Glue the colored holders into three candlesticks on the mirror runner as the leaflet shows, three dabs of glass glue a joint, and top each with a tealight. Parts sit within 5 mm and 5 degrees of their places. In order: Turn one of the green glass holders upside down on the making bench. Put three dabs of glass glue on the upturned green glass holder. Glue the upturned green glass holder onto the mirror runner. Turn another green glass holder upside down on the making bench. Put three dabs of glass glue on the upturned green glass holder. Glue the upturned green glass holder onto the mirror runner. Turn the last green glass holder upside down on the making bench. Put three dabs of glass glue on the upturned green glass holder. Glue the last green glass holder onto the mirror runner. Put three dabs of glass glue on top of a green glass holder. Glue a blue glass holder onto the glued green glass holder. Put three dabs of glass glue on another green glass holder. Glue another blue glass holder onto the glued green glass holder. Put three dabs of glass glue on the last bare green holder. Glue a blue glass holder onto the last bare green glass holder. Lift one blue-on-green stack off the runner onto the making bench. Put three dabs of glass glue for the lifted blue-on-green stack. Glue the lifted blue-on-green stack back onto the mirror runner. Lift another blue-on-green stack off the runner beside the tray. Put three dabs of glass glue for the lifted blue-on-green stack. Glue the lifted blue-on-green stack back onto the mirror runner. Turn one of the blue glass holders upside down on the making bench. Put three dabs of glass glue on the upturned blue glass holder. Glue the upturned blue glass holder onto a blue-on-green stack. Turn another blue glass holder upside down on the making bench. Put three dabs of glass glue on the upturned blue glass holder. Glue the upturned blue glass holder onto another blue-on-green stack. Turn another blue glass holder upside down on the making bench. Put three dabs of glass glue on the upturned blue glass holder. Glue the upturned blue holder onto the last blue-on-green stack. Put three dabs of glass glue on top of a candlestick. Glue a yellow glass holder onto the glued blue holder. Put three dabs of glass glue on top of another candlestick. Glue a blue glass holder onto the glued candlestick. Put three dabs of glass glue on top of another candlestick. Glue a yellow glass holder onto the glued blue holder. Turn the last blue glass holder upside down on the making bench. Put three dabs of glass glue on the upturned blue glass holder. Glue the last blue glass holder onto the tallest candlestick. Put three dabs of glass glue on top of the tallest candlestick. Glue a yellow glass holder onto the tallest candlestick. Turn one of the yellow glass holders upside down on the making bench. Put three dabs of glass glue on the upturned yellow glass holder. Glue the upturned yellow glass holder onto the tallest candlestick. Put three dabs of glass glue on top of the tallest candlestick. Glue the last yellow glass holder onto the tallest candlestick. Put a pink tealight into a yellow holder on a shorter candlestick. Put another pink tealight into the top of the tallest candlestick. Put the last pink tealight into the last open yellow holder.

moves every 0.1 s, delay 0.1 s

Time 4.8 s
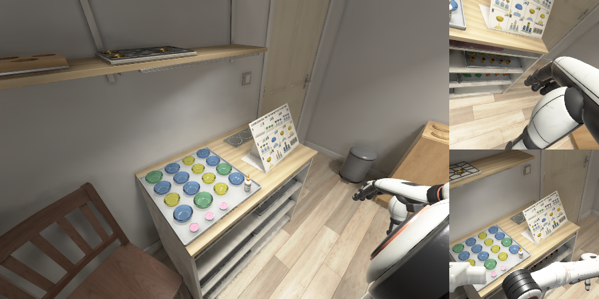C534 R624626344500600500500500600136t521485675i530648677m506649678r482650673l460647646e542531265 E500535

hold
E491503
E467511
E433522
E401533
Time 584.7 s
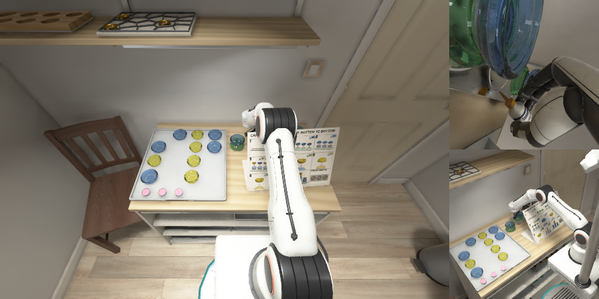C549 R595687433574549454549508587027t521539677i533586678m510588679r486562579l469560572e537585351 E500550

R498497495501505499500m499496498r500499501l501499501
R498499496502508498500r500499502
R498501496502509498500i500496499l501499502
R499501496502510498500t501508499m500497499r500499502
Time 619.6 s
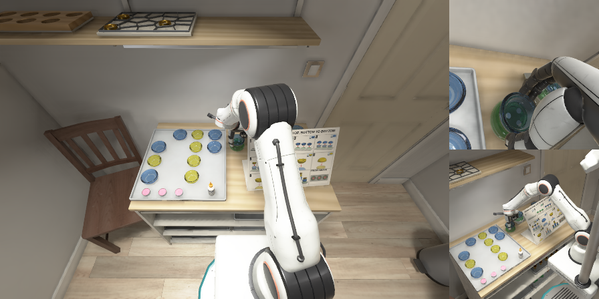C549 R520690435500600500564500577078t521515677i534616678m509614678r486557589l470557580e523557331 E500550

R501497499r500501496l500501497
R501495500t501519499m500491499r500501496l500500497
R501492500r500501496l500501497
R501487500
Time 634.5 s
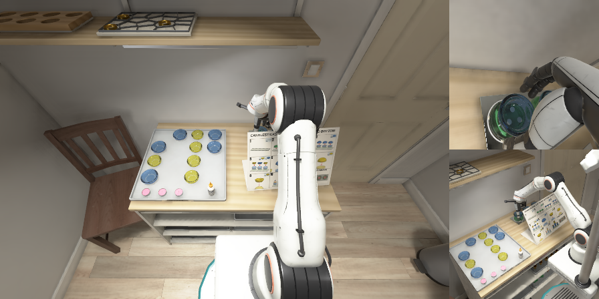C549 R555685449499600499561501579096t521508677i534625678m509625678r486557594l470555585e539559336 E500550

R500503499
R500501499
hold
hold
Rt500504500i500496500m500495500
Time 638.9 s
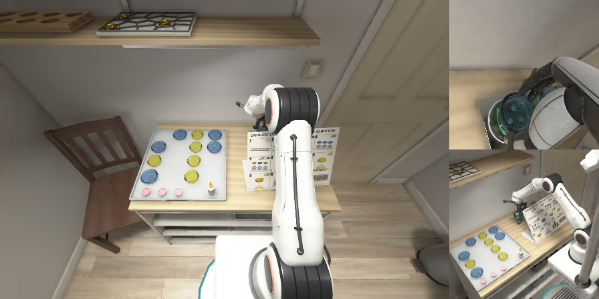C549 R555686449499600500571501571077t523516677i534616678m509614678r486561579l469560572e538562338 E500550

R500498499t501526497i498487499m500488498
R500497499t501524497i498488499
R500495500t501523498i498489499m500489499
R500491500t501522498m500490498
R499486499t501521498m500490498
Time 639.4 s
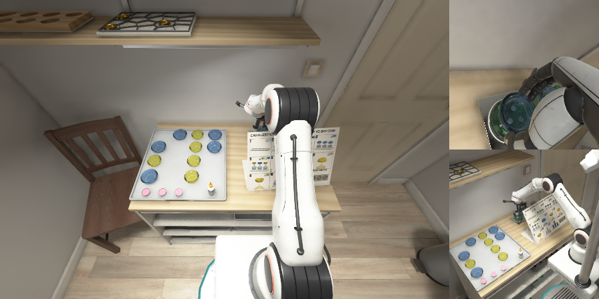C549 R555685449499600499571501571078t523516677i534616678m508615678r486561579l469560572e538562338 E500550

R497482498t500520498i499490499
R489482497
R479484495m500491498
R469488493
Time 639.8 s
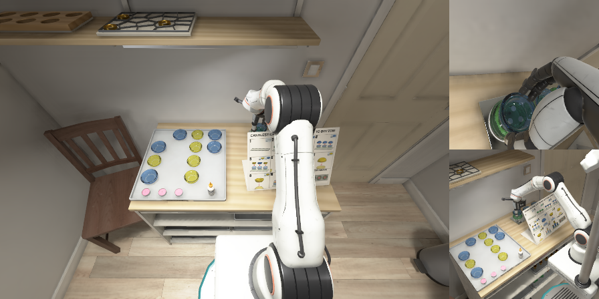C549 R551679448499600500571501571078t522516677i534616678m508615678r486561579l469560572e537559335 E500550

R463490493
R461492491
R461493489
R462494487
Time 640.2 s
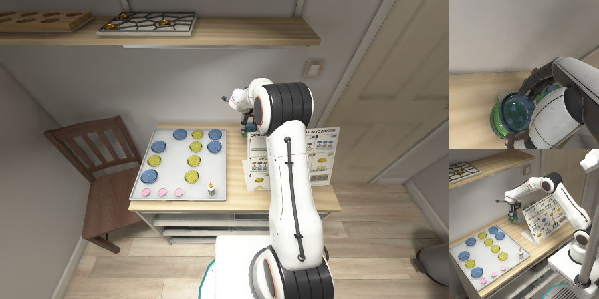C549 R536676445500600500571500571078t522516677i534616678m508615678r486561579l469560572e530556332 E500550

R463495486
R463497482t500519498
R465499478
R466499477
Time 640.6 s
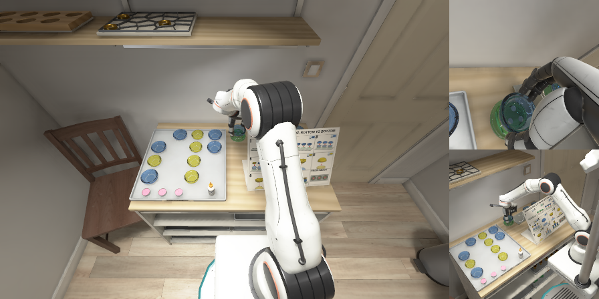C549 R519675438500600500571500571078t522516677i534616678m508615678r486561579l469560572e523554329 E500550

R467497478
R469498477i499491499
R472500474
R475500470
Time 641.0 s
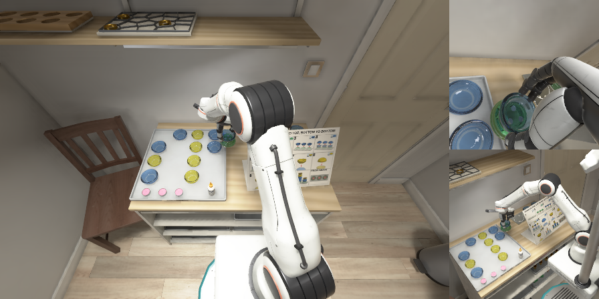C549 R504675428500600500571500571078t522516677i534616678m508615678r486561579l469560572e517551324 E500550

R479500466
R480500465
R479500466
R479501468499500500500
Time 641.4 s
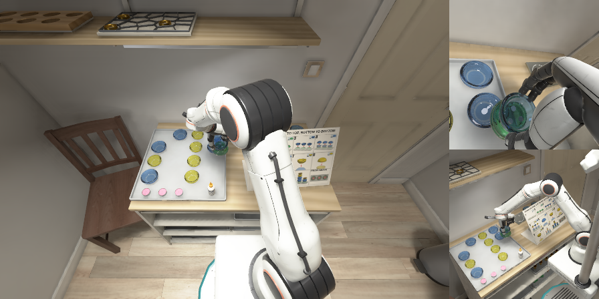C549 R494676414500600501571500571078t522516677i534616678m508615678r486561579l469560572e514547317 E500550

R481503471
R486508477
R491513485
R496515492
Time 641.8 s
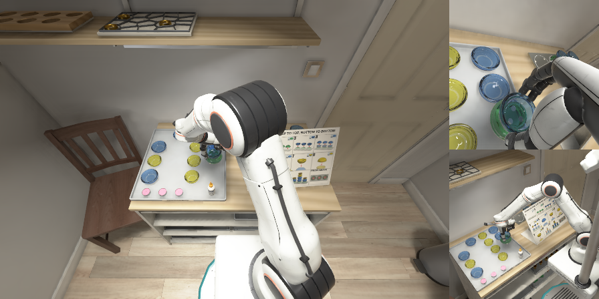C549 R487679403500600501571500570078t522516677i534616678m508615678r486561579l469560572e510545312 E500550

R498515496
R500511498
R501508498
R501504499
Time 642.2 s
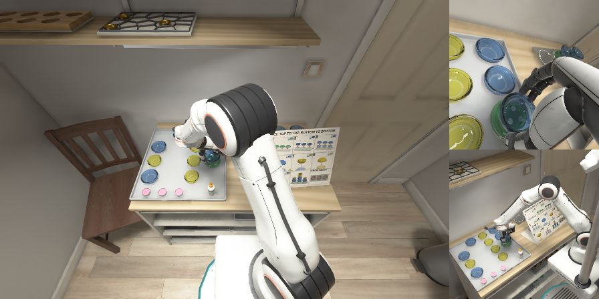C549 R485685402500600500571500571078t522516677i534616678m508615678r486561579l469560572e507548314 E500550

R501501499
R501499499
R501499499
hold
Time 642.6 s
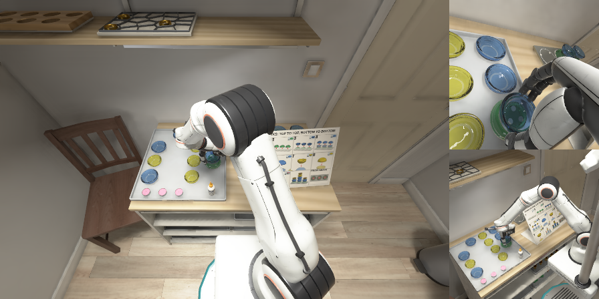C549 R485687402500600500571500571078t522516677i534616678m508615678r486561579l469560572e507549315 E500550

hold
hold
hold
R502498499
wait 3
R501498499
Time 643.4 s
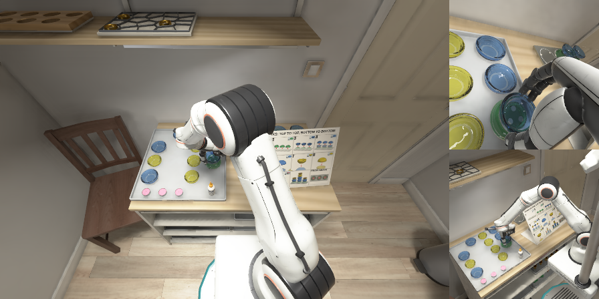C549 R486687402500600500571500571078t522516677i534616678m508615678r486561579l469560572e507549315 E500550

R501499499
R501501499
R501501499
R501501499
R501501499
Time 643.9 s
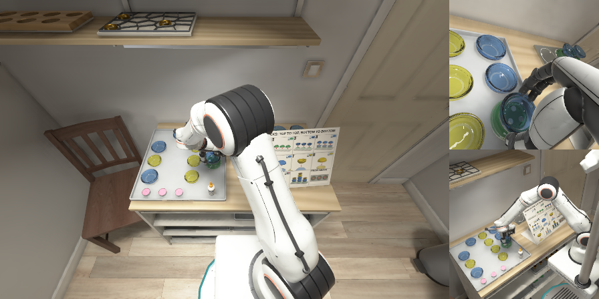C549 R485688402500600500571501571078t521516677i534616678m508615678r486561579l469560572e507549316 E500550

R501498499
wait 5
Rt500518499
R501499499t500508500i499496500m500496500
Rt500499500i500501500m500500501
Rm500501500
Rt500499500i500502500m500502500
Rt500499500i500502500m500502499
Rt500497500i500503500m500503500
Rt500493500i500507500m500508500r500497504l500500503
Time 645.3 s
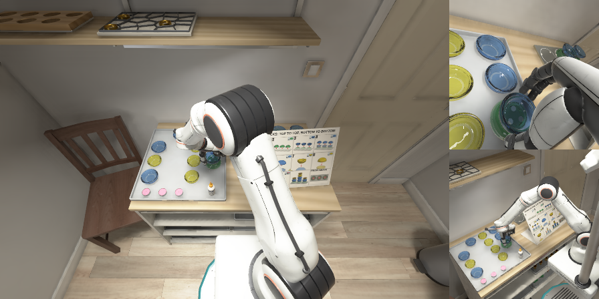C549 R486688402500600500571500571084t521513677i534619678m508617678r486561579l469560572e507549316 E500550

Rt500495500i500505500r500497509l501497507
Rm501505500r500497509l500498505
Rr500499503l501498506
Rr500500503l501499506
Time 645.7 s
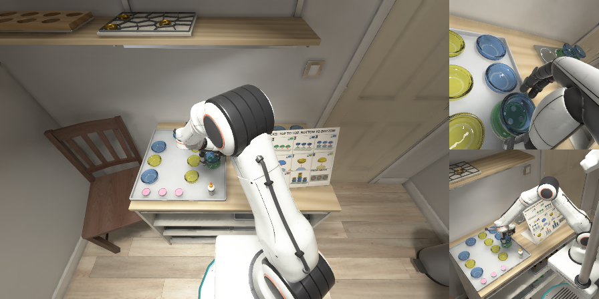C549 R486688402500600500571500571095t521508677i534625678m509625678r486557588l469557578e507549316 E500550

Rr500500503l501498504
Rl500500502
Rr500500503l500500501
Rr500500503
hold
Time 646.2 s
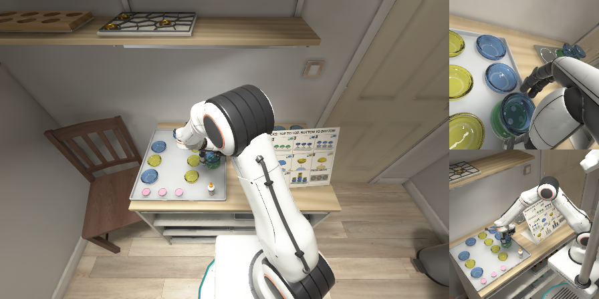C549 R486688402500600500571500571096t521508677i534625678m509625678r486557592l469556584e507549316 E500550

hold
R501498499
R501496499
R500491498
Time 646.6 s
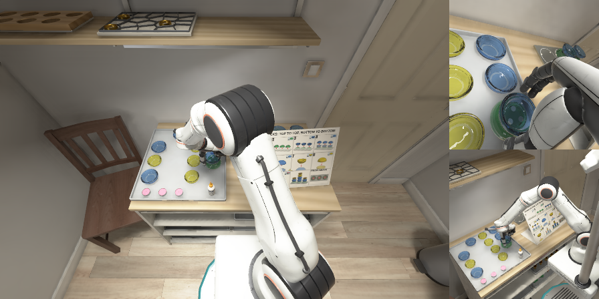C549 R486687402500600500571500571096t521508677i534625678m509625678r486557594l469556584e507549316 E500550

R500487498
R500484498
R501482498499498500500
R502482496498495501500
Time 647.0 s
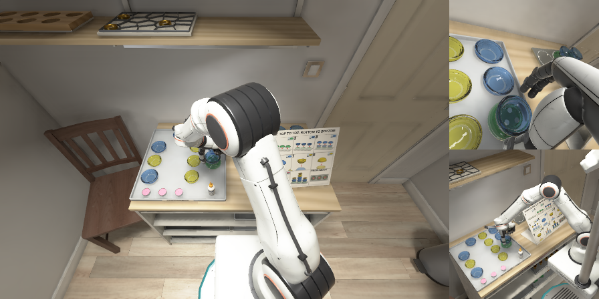C549 R485682401500600500571500571096t521508677i534625678m509625678r486557594l469556584e508547313 E500550

R503484494498492502500
R503486492497489502500
R503488490495486502500
R504489489495484502500
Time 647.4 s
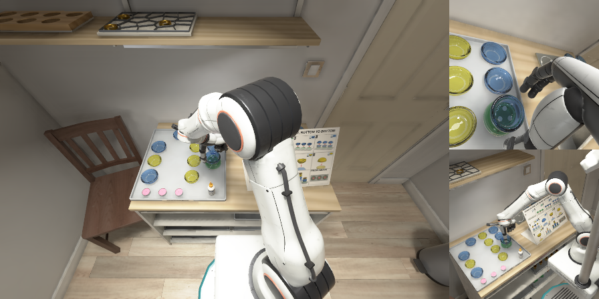C549 R486676399498600495560505580096t521508677i534625678m509625678r486557594l469556584e513542308 E500550

R505490489496483502500
R504489488497483502500
R503488489498484502500
R504488489499483501500
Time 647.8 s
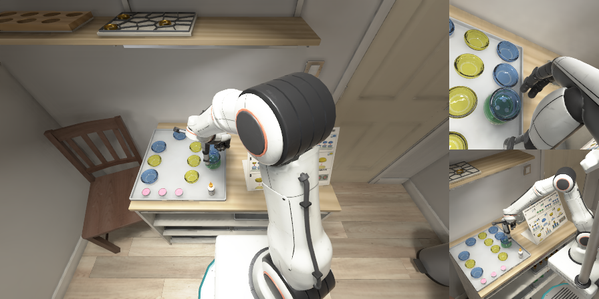C549 R487671394498599489537511592096t521508677i534625678m509625678r486557594l469556584e519537302 E500550

R504489488499483501500
R504489488500483500500
R503488489501483500500
R502488490501483499500
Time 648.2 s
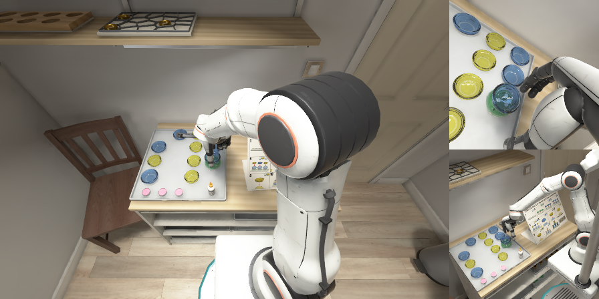C549 R488667389501599489512511599096t521508677i534625678m509625678r486557594l469556584e525533295 E500550

R502489491501484499500
R502490491502484498500
R501491491503483497500
R500491491502483496500
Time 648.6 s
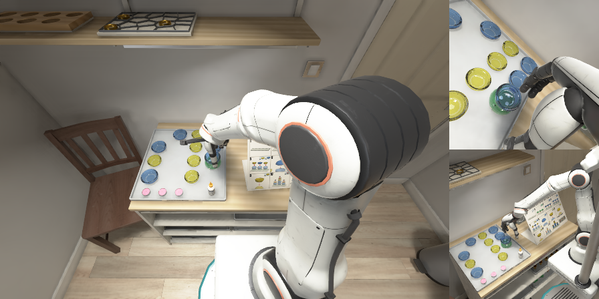C549 R489662386507600493487508599096t521508677i534625678m509625678r486557594l469556584e530530288 E500550

R499492492502484496500
R499494493502485495500
R498495493502484494500
R497495493502484494500
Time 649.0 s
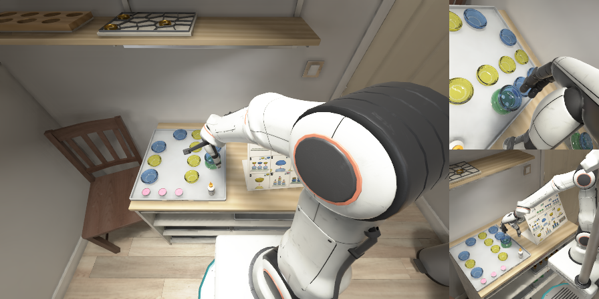C549 R489659383516599499463507593096t521508677i534625678m509625678r486557594l469556584e532529283 E500550

R497496493501485493500
R496497493501486492500
R495497494501486492500
R494499494500485491500
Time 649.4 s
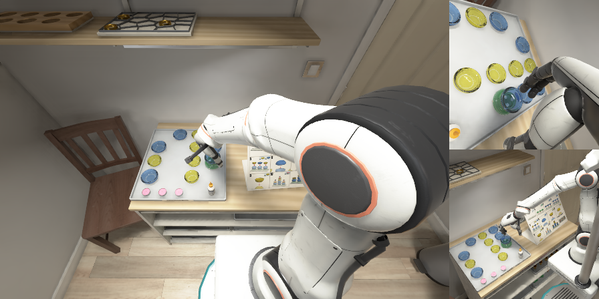C549 R488658381527596507443510582096t521508677i534625678m509625678r486557594l469556584e533528281 E500550

R494500494499485491500
R494501493498486491500
R493500492498487491500
R492501492498487490500
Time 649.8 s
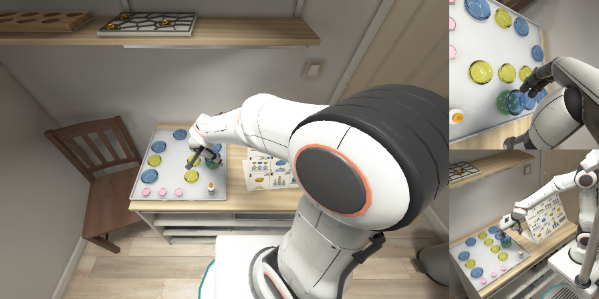C549 R485657379538591513429520567096t521508677i534625678m509625678r486557594l469556584e532528281 E500550

R492502491497486490500
R492503491497487490500
R492504490497487490500
R491504490496487490500
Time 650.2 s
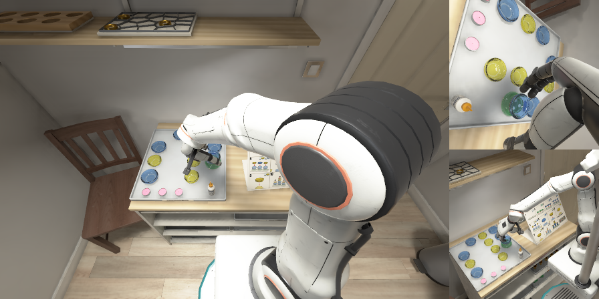C549 R482658375549585519421535550096t521508677i534625678m509625678r486557594l469556584e529529283 E500550

R491504490495488490500
R491504489495488490500
R491504488496487489500
R492504488496487489500
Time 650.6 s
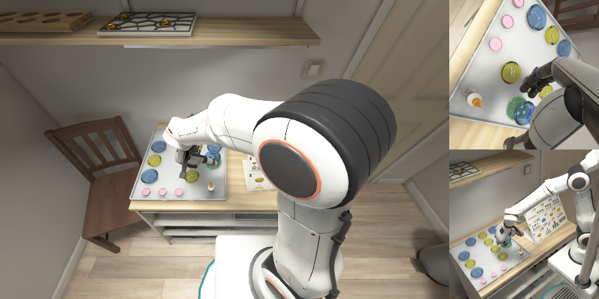C549 R478660371558577524420551532096t521508677i534625678m509625678r486557594l469556584e524531286 E500550

R493504488495488489500
R493504488495489490500
R493504487495488489500
R494504488495489490500
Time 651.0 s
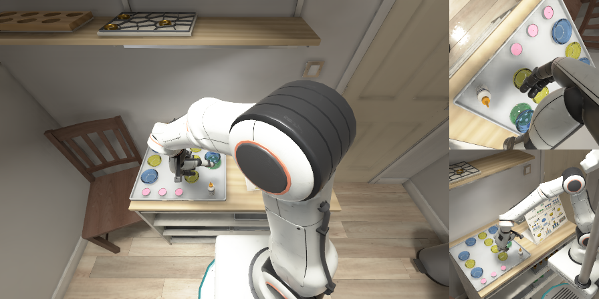C549 R474662366566569531425565513096t521508677i534625678m509625678r486557594l469556584e518533289 E500550

R495504489496491492500
R497503492497493494500
R498501495498496496500
R500500497499498498500
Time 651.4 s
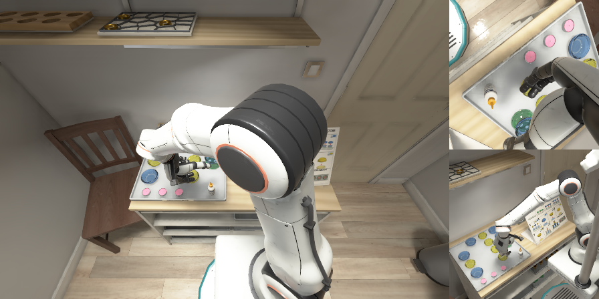C549 R472663363569562537433574500096t521508677i534625678m509625678r486557594l469556584e513534291 E500550

hold
R501499499
hold
Ri500499500m500499500
R500500499499500499500t500506500i500493500m500494500
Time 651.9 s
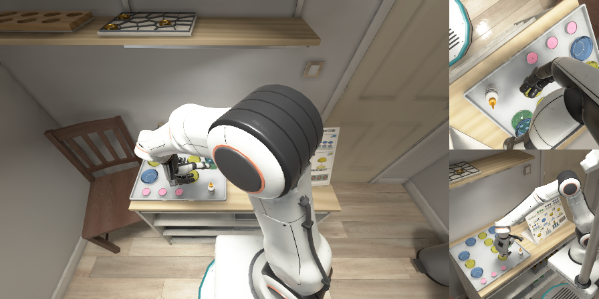C549 R472663362569562537434575498096t521508677i534625678m509625678r486557594l469556584e512535291 E500550

R500500497499498498500t500512500i500488500m500488500
R499501494498495495500t500512500i500488500m500488500
R498502491497493493500t500510500i500495500m500495500
R496503489496491491500t500503500i500496500m500495500
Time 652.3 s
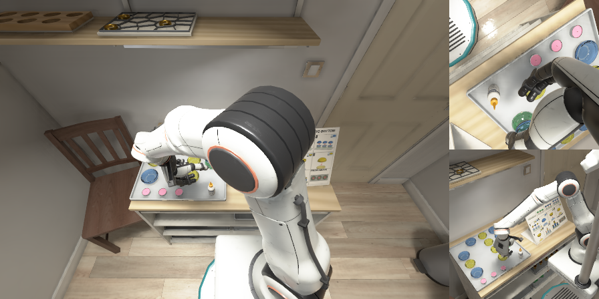C549 R471663361571559539438578493072t521519677i534612678m509613678r486557594l469556584e510535291 E500550

R496504487495489489500t500502500
R496505486494488488500m500498499
R497505487494489488500t500507499i499496500m500496499r500501497l501500498
R497504487495489488500t500501500i499499500m500499500r500501500l501500500
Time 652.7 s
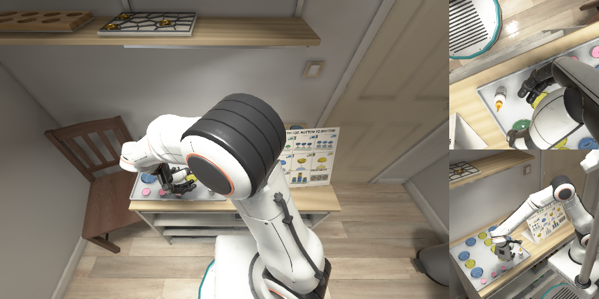C549 R469665356572551547454586477066t521522677i534609678m509610678r486557594l470556584e504538292 E500550

R499504487495489488500i500501500m500501500r500500501
R500504487495489488500
R501505487494488488500m500501500l500500501
R500505488495488488500
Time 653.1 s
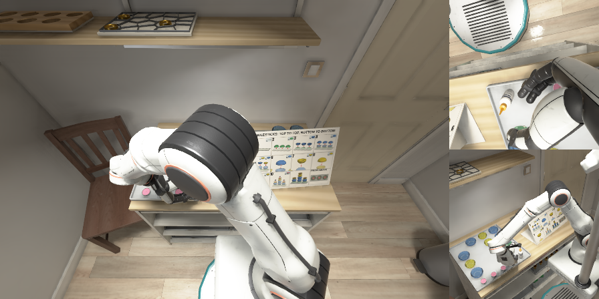C549 R468667351571541557476590464065t521523677i534609678m509610678r486557594l470556584e497542292 E500550

R500505488495489488500
R501504489495489488500
R503504490495489488500
R503504491495489488500
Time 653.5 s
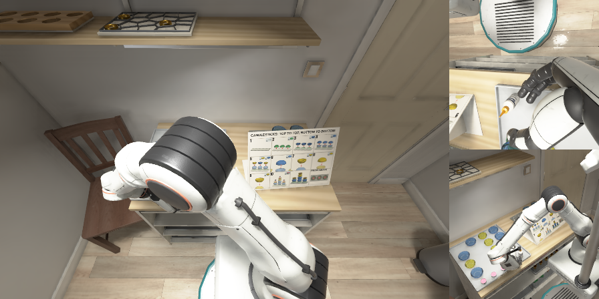C549 R468668346567534566500589455065t521523677i534610678m509610678r486557594l470556585e490546291 E500550

R503504492495489488500
R504505492495489488500
R505506492495489487500
R505506493495489488500
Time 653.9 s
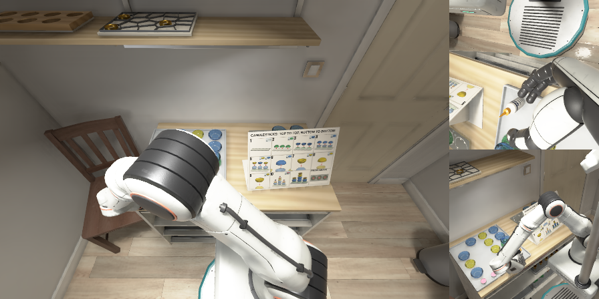C549 R469670343560527575525583450065t521523677i534610678m509610678r486557594l470556585e484550290 E500550

R506505494494489488500
R507505495494490488500
R507505496494490488500
R507505497495489488500
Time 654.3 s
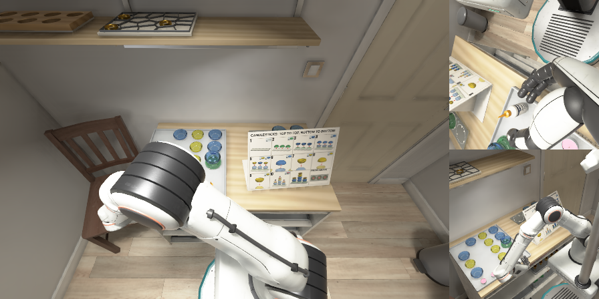C549 R471673341552524582548571449065t521523677i534610678m509610678r486557594l470556585e479554288 E500550

R508505497495489488500
R508505497494489488500
R508505498494489488500
R510506499494490488500
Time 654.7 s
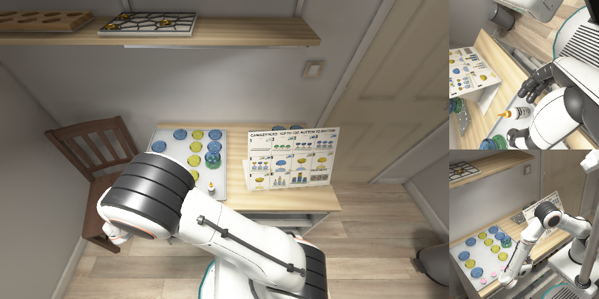C549 R473675340541524588568556453065t521523677i534610678m509610678r486557594l470556585e476558286 E500550

R510506499493490487500
R509505500493490488500
R510505499494490488500
R510505500494490488500
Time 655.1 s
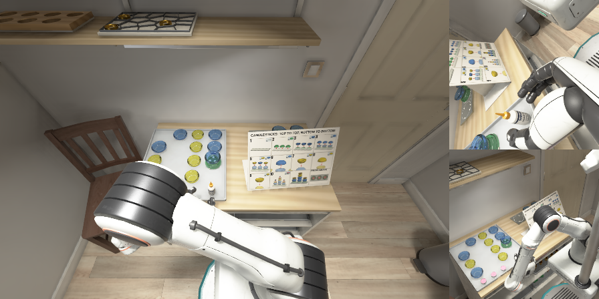C549 R477678340531526591584537461065t521523677i534610678m509610678r486557594l470556585e472561284 E500550

R510505500493490487500
R510505500493490488500
R510505501493490487500
R510505501493492488500
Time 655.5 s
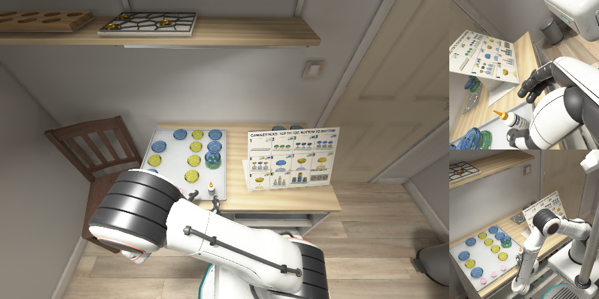C549 R480681341522531593595516472065t521523677i534610678m509610678r486557594l470556585e470563282 E500550

R509505500494493490500
R506503500496494493500
R504501500498496495500
hold
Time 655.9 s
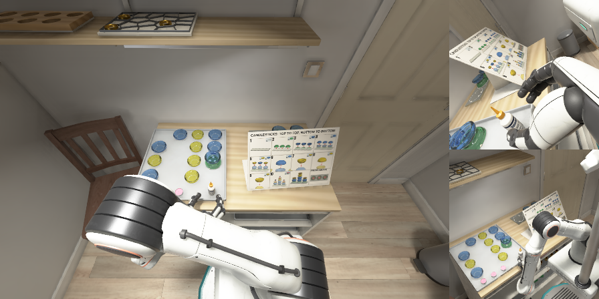C549 R483683341517536592598501482065t521523677i534610678m509610678r486557594l470556585e468565281 E500550

hold
R501500500499500500500
hold
hold
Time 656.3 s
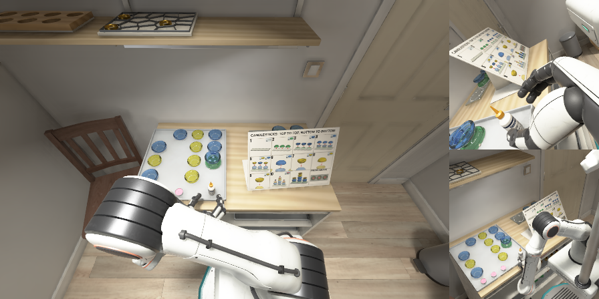C549 R483683341517536592598499482065t521523677i534610678m509610678r486557594l470556585e468566281 E500550

R501501502
R502502505
R502505509
R503507511
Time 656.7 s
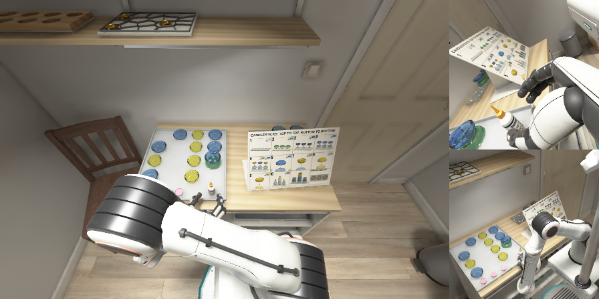C549 R483684342517536592598499482065t521523677i534610678m509610678r486557594l470556585e468566282 E500550

R503508513
R504508513
R503509513
R503508512
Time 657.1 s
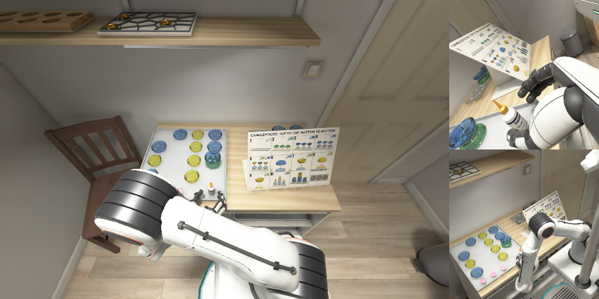C549 R484688348517536592598499482065t521523677i534610678m509610678r486557594l470556585e467569286 E500550

R503506511
R504505510
R503504509
R502503508
